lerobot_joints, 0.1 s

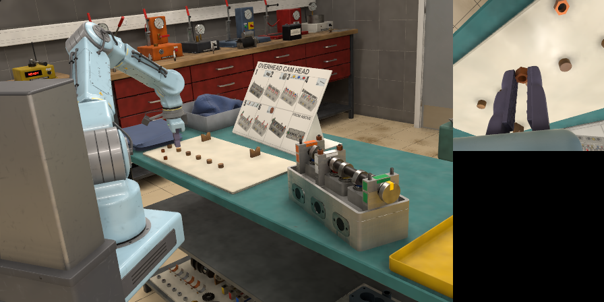R joints -40 56 -44 88 28 64 15, 624 140 79, 1 0 -100, 79 62 1, 12. Torso joints 502. Base. Camera -688 -627 535, 87 39 -32, 38 -92 -9
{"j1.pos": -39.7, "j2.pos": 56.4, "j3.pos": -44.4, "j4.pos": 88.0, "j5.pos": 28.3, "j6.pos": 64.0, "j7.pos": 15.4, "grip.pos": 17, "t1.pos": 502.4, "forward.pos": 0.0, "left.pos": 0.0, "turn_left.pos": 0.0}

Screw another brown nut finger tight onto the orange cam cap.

{"j1.pos": -36.9, "j2.pos": 52.5, "j3.pos": -41.9, "j4.pos": 91.0, "j5.pos": 25.1, "j6.pos": 62.4, "j7.pos": 5.6, "grip.pos": 0, "t1.pos": 502.4, "forward.pos": 0.1, "left.pos": 0.2, "turn_left.pos": 0.0}
